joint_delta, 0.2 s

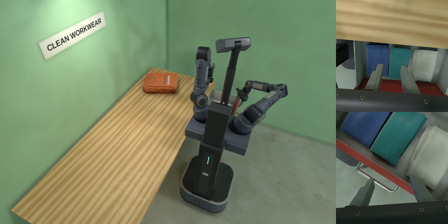R joints 22 75 47 81 -58 63 -84, 500 -58 837, -19 27 -94, 80 60 1, 69. L joints -45 21 -50 120 -5 45 91, 371 224 1013, 0 0 -100, 100 0 0, 34. Torso joints 580. Base. Camera -1203 -139 2184, 66 32 -68, 42 -91 -1

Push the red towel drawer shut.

R556491505527523472517496 B500500500
